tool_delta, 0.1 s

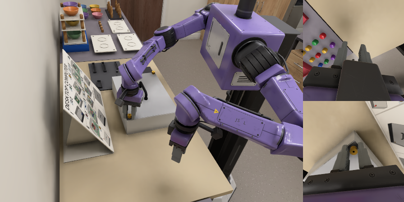R -41 636 692, 0 100 0, -98 0 19, 24. L 133 568 450, 0 100 0, 49 0 87, 30. Base. Camera 740, 5 62 78, 100 -8 0

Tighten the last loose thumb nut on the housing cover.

R500500500500500500500 L500500500 B500500500
